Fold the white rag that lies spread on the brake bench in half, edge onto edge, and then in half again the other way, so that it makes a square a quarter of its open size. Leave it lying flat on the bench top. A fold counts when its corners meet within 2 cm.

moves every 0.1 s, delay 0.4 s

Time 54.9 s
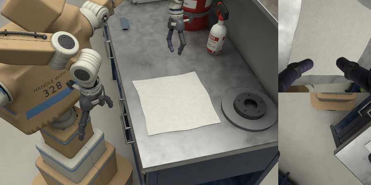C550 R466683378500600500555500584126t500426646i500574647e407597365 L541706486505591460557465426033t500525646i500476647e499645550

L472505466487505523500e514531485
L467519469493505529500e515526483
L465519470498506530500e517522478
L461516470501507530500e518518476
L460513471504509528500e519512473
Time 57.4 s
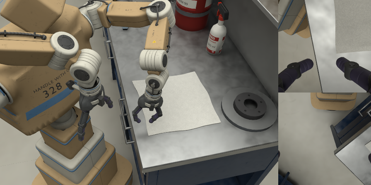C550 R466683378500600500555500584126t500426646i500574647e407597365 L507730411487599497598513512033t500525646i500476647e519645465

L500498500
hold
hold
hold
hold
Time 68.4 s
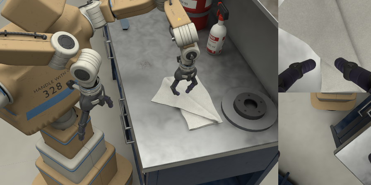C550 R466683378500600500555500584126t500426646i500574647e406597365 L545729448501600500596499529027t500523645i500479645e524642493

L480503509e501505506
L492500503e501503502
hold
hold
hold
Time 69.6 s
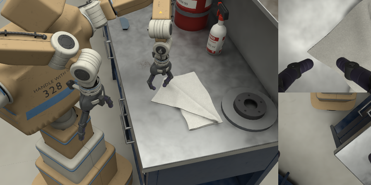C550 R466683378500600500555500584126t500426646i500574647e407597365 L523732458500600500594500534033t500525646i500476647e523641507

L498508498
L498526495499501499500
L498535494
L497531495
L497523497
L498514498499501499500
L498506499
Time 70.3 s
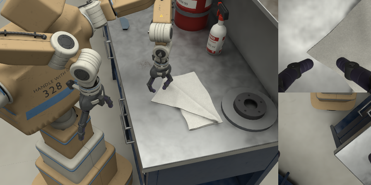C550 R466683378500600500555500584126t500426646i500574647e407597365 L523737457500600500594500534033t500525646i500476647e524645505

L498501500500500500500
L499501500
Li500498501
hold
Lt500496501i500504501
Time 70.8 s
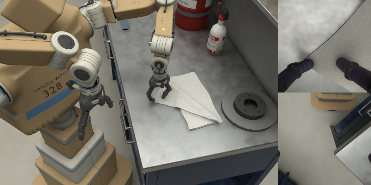C550 R466683378500600500555500584126t500426646i500574647e407597365 L522749455501600499595499533032t500525646i500476646e526652502

L500501501
L501500501t500496500
L502500502t500495500i500505500
L502501502t500495500i500505500
L501500501t500495500i500505500
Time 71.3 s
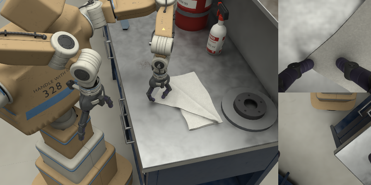C550 R466683378500600500555500584126t500426646i500574647e407597365 L523749455500600500594500533029t500523646i500478646e526652501

L501500501t500495500i500504500
L501500501t500495500i500504500
L501500502t500496500i500504500
L502500502t500496500i500504500
L502500501t500496501i500504501
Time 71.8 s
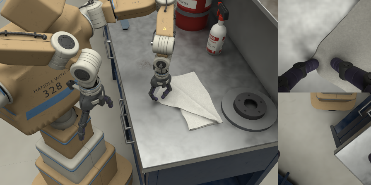C550 R466683378500600500555500584126t500426646i500574647e407597365 L524748456500600500594500533015t500516646i500485646e526652502

L501500501t500497501i500504501
L501500501t500496500i500504500
L500501501t500495500i500506500
Lt500494500i500501500
Lt500497499i500506498
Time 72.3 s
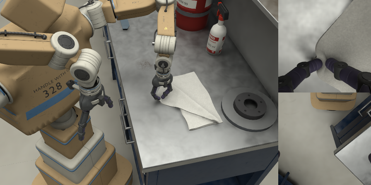C550 R466683378500600500555500584126t500426646i500574647e407597365 L526748456500600500594500533003t500509646i500489647e526652503

Lt500489495i500516493
Lt500484491i500525487
Lt500482490i500528485
L501494502499498500500
L505486507498495500500i500527486
L509477511497491500500
L513471514496488500500
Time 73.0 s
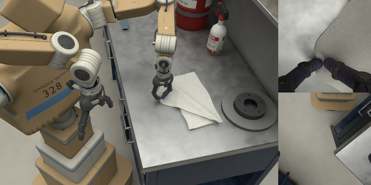C550 R466683378500600500555500584126t500426646i500574647e407598365 L526748456500600500594500533000t500506646i500490647e526652503

L516467516496487500500
L518467518496486500500
L520469519496486499500
L522471520496487499500
L520475518497488500500
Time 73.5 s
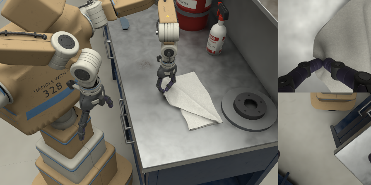C550 R466683378500600500555500584126t500426646i500574647e407597365 L532738462501600494589502546000t500506646i500490647e524649513

L517479516497490500500
L512485511498493500500
L504493505
hold
Li500524487
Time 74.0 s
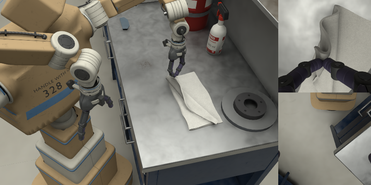C550 R466683378500600500555500584126t500426646i500574647e407597365 L543724472503599487575506566000t500505646i500490647e518646527

hold
hold
L496502501502505497500t500487493i500523488
L494505501504511494500t500497497i500511494e500497499
L493507501505515493500t500514500i500492499
L493507502505516493500t500523501i500481500
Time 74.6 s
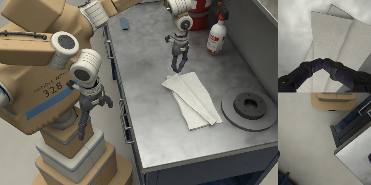C550 R466683378500600500555500584126t500426646i500574647e407597365 L545721474504599486572507569000t500503645i500493646e516646529

L492508502505516492500
L492508502505516492500
L492509502506517492500
L492510502506517492500
L491511502505516492500t500499500
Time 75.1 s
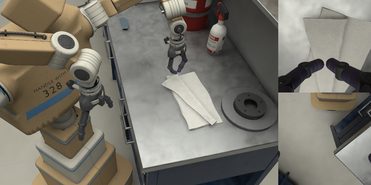C550 R466683378500600500555500584126t500426646i500574647e407597365 L543725475511599491585495553011t500515645i500488645e516646529

L490514503505516492500t500499500
L491516503505516493500
L491517503506516493500i500501500
L492516502505516492500e504505493
L492515502504514493500
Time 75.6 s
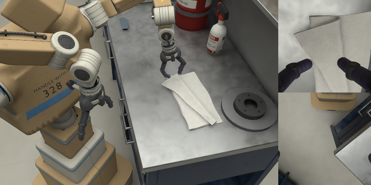C550 R466683378500600500555500584126t500426646i500574647e407597365 L540731476523597496595478524036t500527646i500474646e517647528

L495514502503509496500
L497513501
L499510500
L499507500
L498505499
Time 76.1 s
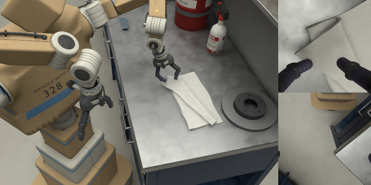C550 R466683378500600500555500584126t500426646i500574647e407598365 L537740478535594497593465493035t500526646i500475646e519651526

L498503499
L496500498500499500500
L493499496500498500500i500498501
L490499493500497500500
L487499491500496500500i500497501
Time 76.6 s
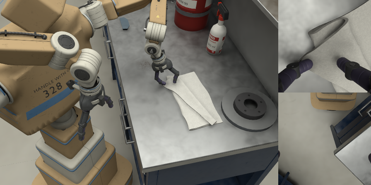C550 R466683378500600500555500584126t500426646i500574647e407598365 L536746478536593497593464490034t500526646i500475646e521654524

L486500489500495502500i500496501
L486500489500495506500
L488501490500495510500
L490502491500496513500i500495502
L492502493500497515500i500494502
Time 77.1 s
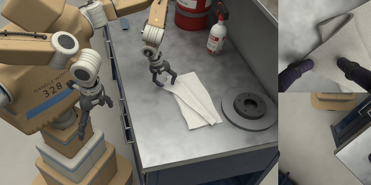C550 R466683378500600500555500584126t500426646i500574647e407598365 L533747475536593498593464494033t500526646i500477646e523653518

L494503494500497515500i500493502
L496503496500498514500i500492502
L498503497499499512500
L499502499499500507500i500491502
Li500491503
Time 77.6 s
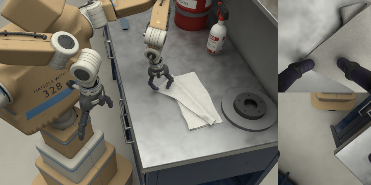C550 R466683378500600500555500584126t500426646i500574647e407598365 L527748470518598501598482502032t500526646i500478646e524652514

hold
hold
Li500493502
Lt500496500i500503501
L500501500i500504500
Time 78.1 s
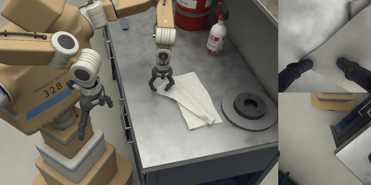C550 R466683378500600500555500584126t500426646i500574647e407598365 L526748469501600500600499504034t500526646i500475646e524653515

L502500500t500496500i500505500
L503500501t500496500i500505500
L503500501t500496500i500505500
L502501500t500496500i500504500
L502500500t500496500i500504500
L502500500t500496501i500504501
L502501501t500496501
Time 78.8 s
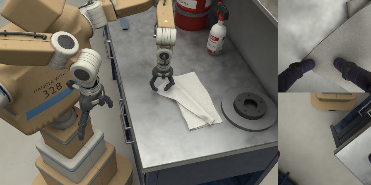C550 R466683378500600500555500584126t500426646i500574647e407598365 L527748469500600500600500504025t500521646i500479646e524653515

L502500501t500496501i500504501
L502501500t500495500i500504500
L503501500t500495500i500505500
Lt500495500i500505500
L500500501t500495500
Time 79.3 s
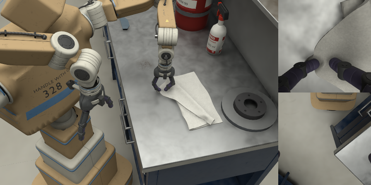C550 R466683378500600500555500584126t500426646i500574647e407598365 L529748469501600500600499504012t500514646i500485646e524653515

Lt500495500i500504500
Lt500495500i500505500
Lt500499500i500506500
Lt500496498i500505498
Lt500489495i500515493
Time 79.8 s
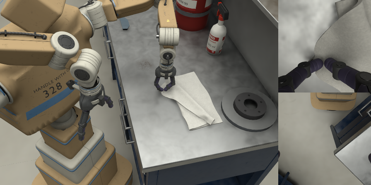C550 R466683378500600500555500584126t500426646i500574647e407598365 L530748469501600500600499504000t500507646i500490647e524653515

Lt500490495i500513493
L497500500t500503499i500500498
L496499500t500517500i500487500
L495499500t500522500i500481500
L495499500t500521500i500480501
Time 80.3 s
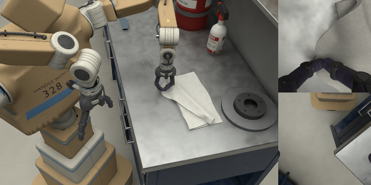C550 R466683378500600500555500584126t500426646i500574647e407598365 L530748469501600500600499504000t500504646i500493646e524653515

L496499500t500515500i500484501
L496499500t500510500i500488500
L496499500
L496499500t500498499i500504499
L495499500t500488498i500517497
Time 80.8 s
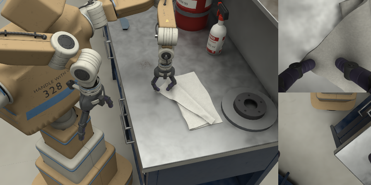C550 R466683378500600500555500584126t500426646i500574647e407598365 L529748469501600500600499504032t500526645i500477646e524653516

L495499500t500482496i500526493
L496499499t500485496i500522493
L496499499t500490498i500513496
L496498500t500511504i500482506
L496496500
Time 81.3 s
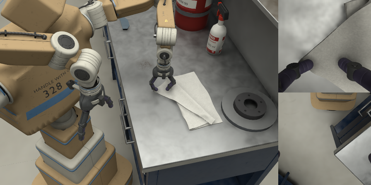C550 R466683378500600500555500584126t500426646i500574647e407598365 L527749469501600500600499504028t500525644i500480644e524653516

L497492500
L498489499500497501500
L499488497500489501500
L500489496501483500500
L500493496501482500500
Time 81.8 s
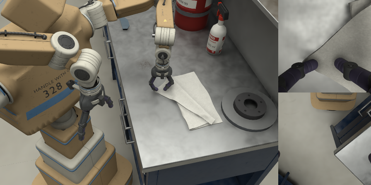C550 R466683378500600500555500584126t500426646i500574647e406598365 L526748469501600500600499504028t500524645i500480645e524653516

L499495495500483500500
L499497496500482500500
L500498496500482500500
L500498496500482500500e501497494
L500498497500485500500
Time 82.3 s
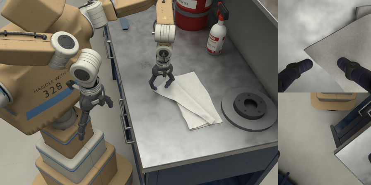C550 R466683378500600500555500584126t500426646i500574647e406598365 L526744467500600501596500527035t500526646i500475646e524651515

hold
hold
hold
L500505502500494499500
L502510503500489499500
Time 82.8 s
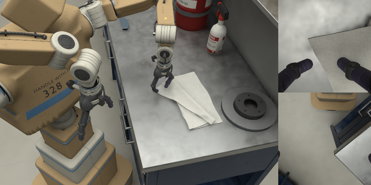C550 R466683378500600500555500584126t500426646i500574647e407597365 L527743466499600500584500554035t500526646i500475646e524650513

L502511503500489499500
L501508502499492499500
L500505501499495500500
L499502501500497500500
hold
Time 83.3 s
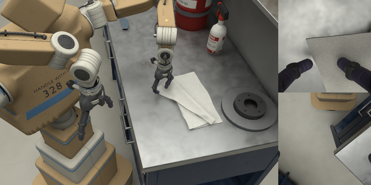C550 R466683378500600500555500584126t500426646i500574647e407597365 L527746467500600500578500563035t500526646i500475646e524652513

L498500500
hold
Lt500501501
Lt500496501i500504501
L499500501
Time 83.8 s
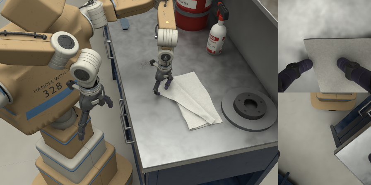C550 R466683378500600500555500584126t500426646i500574647e407597365 L528749467501600500573500568034t500526646i500475646e524654514

L500501502t500495500i500505500
L501501502t500495500i500506500
L501500502t500495500i500506500
L500500502t500495500i500505500
L500500502t500495500i500506500
L500500502t500496500i500506499
L500500502t500496501i500506500
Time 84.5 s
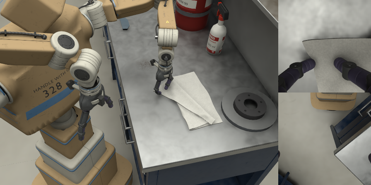C550 R466683378500600500555500584126t500426646i500574647e407597365 L529749468501600500573499568025t500521646i500480647e524654514

L500500502t500496501i500505500
L500500502t500496500i500505500
L501501502t500495500i500506500
L501501502t500495500i500506500
Li500502499
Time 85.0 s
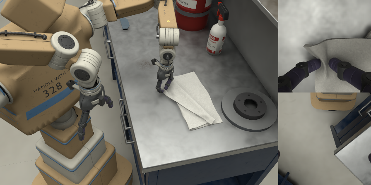C550 R466683378500600500555500584126t500426646i500574647e407597365 L530749469501600500573499568009t500513646i500488646e524654516

L499500501t500496498i500510496
Lt500490495i500519491
Lt500484492i500528486
Lt500483491i500528485
L498500500
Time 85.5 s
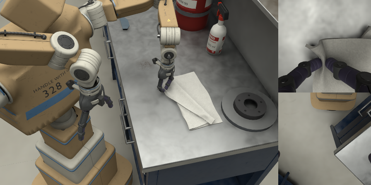C550 R466683378500600500555500584126t500426646i500574647e407597365 L531748470501600500573500568003t500509647i500489648e524654516

L499497500t500484492
L501491501499500500500
L503485502498501499500
L505476503497501499500
L508469504496501499500
L512466505495501499500
